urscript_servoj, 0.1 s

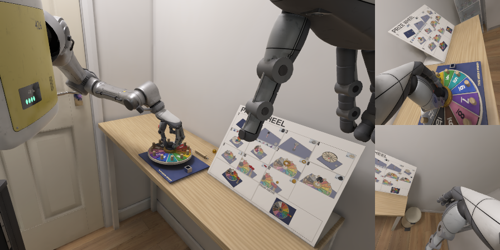R joints 45 83 -12 118 -102 90 -138, 514 -333 439, 0 0 -100, 100 0 0, 104, tips 9 -10 133, 25 112 135, 7 113 135, -11 113 131. L joints -7 60 -24 133 30 -57 29, 446 338 80, 0 2 -100, -93 37 1, 24, tips 15 -31 134, 26 -69 136, 7 -73 135, -11 -44 67. Torso joints 824. Base. Camera 359 -524 519, 17 91 -38, 99 -16 5
servoj([0.7928, 1.4469, -0.2109, 2.0599, -1.7719, 1.5791, -2.4085]) # right
rq_move(0) # right
set_thumb([0.009, -0.010, 0.133]) # right
set_index([0.025, 0.112, 0.135]) # right
set_middle([0.007, 0.113, 0.135]) # right
set_ring([-0.011, 0.113, 0.131]) # right
servoj([-0.1286, 1.0489, -0.4205, 2.3213, 0.5223, -0.9989, 0.5077]) # left
rq_move(196) # left
set_thumb([0.015, -0.031, 0.134]) # left
set_index([0.026, -0.069, 0.136]) # left
set_middle([0.007, -0.073, 0.135]) # left
set_ring([-0.011, -0.044, 0.067]) # left
set_torso([0.824])
set_base([0.000, 0.000, 0.0000])

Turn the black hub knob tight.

servoj([0.7944, 1.4460, -0.2122, 2.0580, -1.7723, 1.5801, -2.4098]) # right
servoj([0.0272, 1.2969, -0.5673, 2.2492, 1.0181, -0.7104, -0.0137]) # left
rq_move(233) # left
set_thumb([0.016, -0.043, 0.131]) # left
set_index([0.025, -0.062, 0.134]) # left
set_middle([0.007, -0.066, 0.133]) # left
set_ring([-0.011, -0.044, 0.065]) # left
set_base([0.000, 0.000, 0.0002])
